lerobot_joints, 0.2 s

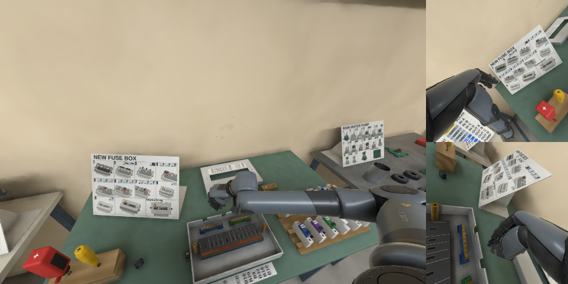R joints 36 71 -66 126 45 -39 27, 484 -129 937, -1 0 -100, 69 72 0, 7, tips 17 35 123, 25 59 125, 6 59 124, -13 42 57. L joints -21 73 49 122 91 -84 2, 431 466 1223, 0 0 -100, -97 26 0, 96, tips 17 13 122, 29 -106 123, 6 -107 125, -18 -107 121. Torso joints 754. Base. Head -14 34. Camera 136 -22 1527, 80 -20 -56, -25 -97 0
{"right_j1.pos": 35.8, "right_j2.pos": 71.1, "right_j3.pos": -65.6, "right_j4.pos": 125.7, "right_j5.pos": 44.7, "right_j6.pos": -39.5, "right_j7.pos": 27.1, "right_grip.pos": 8, "right_thumb_x.pos": 16.8, "right_thumb_y.pos": 35.2, "right_thumb_z.pos": 123.2, "right_index_x.pos": 24.6, "right_index_y.pos": 59.0, "right_index_z.pos": 124.8, "right_middle_x.pos": 5.6, "right_middle_y.pos": 59.3, "right_middle_z.pos": 124.2, "right_ring_x.pos": -13.5, "right_ring_y.pos": 42.0, "right_ring_z.pos": 57.3, "left_j1.pos": -21.2, "left_j2.pos": 73.3, "left_j3.pos": 48.8, "left_j4.pos": 122.0, "left_j5.pos": 90.6, "left_j6.pos": -84.2, "left_j7.pos": 1.6, "left_grip.pos": 100, "left_thumb_x.pos": 16.9, "left_thumb_y.pos": 12.7, "left_thumb_z.pos": 121.9, "left_index_x.pos": 29.1, "left_index_y.pos": -106.0, "left_index_z.pos": 123.5, "left_middle_x.pos": 5.6, "left_middle_y.pos": -107.0, "left_middle_z.pos": 124.6, "left_ring_x.pos": -18.0, "left_ring_y.pos": -107.0, "left_ring_z.pos": 121.0, "t1.pos": 754.2, "forward.pos": 0.0, "left.pos": 0.0, "turn_left.pos": 0.0, "pan.pos": -14.4, "tilt.pos": 34.3}

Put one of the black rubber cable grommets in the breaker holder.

{"right_j1.pos": 30.5, "right_j2.pos": 70.0, "right_j3.pos": -62.7, "right_j4.pos": 127.1, "right_j5.pos": 34.0, "right_j6.pos": -43.7, "right_j7.pos": 39.3, "right_grip.pos": 0, "right_thumb_x.pos": 18.9, "right_thumb_y.pos": 53.9, "right_thumb_z.pos": 116.2, "right_index_x.pos": 23.6, "right_index_y.pos": 49.0, "right_index_z.pos": 121.2, "right_middle_x.pos": 5.6, "right_middle_y.pos": 50.4, "right_middle_z.pos": 120.4, "right_ring_x.pos": -13.2, "right_ring_y.pos": 41.2, "right_ring_z.pos": 57.7, "left_j1.pos": -21.2, "left_j2.pos": 73.3, "left_j3.pos": 48.8, "left_j4.pos": 122.0, "left_j5.pos": 90.6, "left_j6.pos": -84.2, "left_j7.pos": 1.6, "left_grip.pos": 100, "left_thumb_x.pos": 16.8, "left_thumb_y.pos": 12.6, "left_thumb_z.pos": 122.0, "left_index_x.pos": 29.1, "left_index_y.pos": -106.0, "left_index_z.pos": 123.5, "left_middle_x.pos": 5.6, "left_middle_y.pos": -106.9, "left_middle_z.pos": 124.6, "left_ring_x.pos": -18.0, "left_ring_y.pos": -107.0, "left_ring_z.pos": 121.0, "t1.pos": 754.2, "forward.pos": 0.0, "left.pos": 0.0, "turn_left.pos": 0.0, "pan.pos": -14.4, "tilt.pos": 34.3}
